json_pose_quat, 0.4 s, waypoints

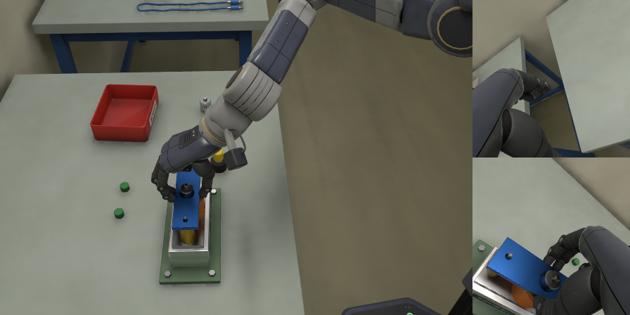R 535 -186 128, 0 0 -100, 99 -15 0, 39, tips 15 20 124, 24 74 125, 6 74 125, -10 40 63, -21 40 57. L 413 302 276, 0 0 -100, -100 0 0, 96, tips 15 12 123, 21 -106 124, 4 -106 125, -13 -107 122, -28 -104 102. Base. Camera 540 358 760, -12 -69 -71, -98 18 -1
{"right": {"position": [0.535, -0.186, 0.128], "rotation": [0.001, 0.759, 0.651, -0.002], "gripper": 0.039, "thumb": [0.015, 0.020, 0.124], "index": [0.024, 0.074, 0.125], "middle": [0.006, 0.074, 0.125], "ring": [-0.010, 0.040, 0.063], "little": [-0.021, 0.040, 0.057]}, "left": {"position": [0.413, 0.302, 0.276], "rotation": [0.000, -0.707, 0.707, -0.001], "gripper": 0.096, "thumb": [0.015, 0.012, 0.123], "index": [0.021, -0.106, 0.124], "middle": [0.004, -0.106, 0.125], "ring": [-0.013, -0.107, 0.122], "little": [-0.028, -0.104, 0.102]}, "base": [0.000, 0.000, 0.000]}

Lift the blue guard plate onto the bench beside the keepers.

{"right": {"position": [0.535, -0.186, 0.134], "rotation": [0.000, 0.759, 0.651, -0.002], "gripper": 0.024, "thumb": [0.016, 0.040, 0.119], "index": [0.023, 0.063, 0.123], "middle": [0.006, 0.062, 0.121], "ring": [-0.010, 0.041, 0.057], "little": [-0.021, 0.041, 0.053]}}
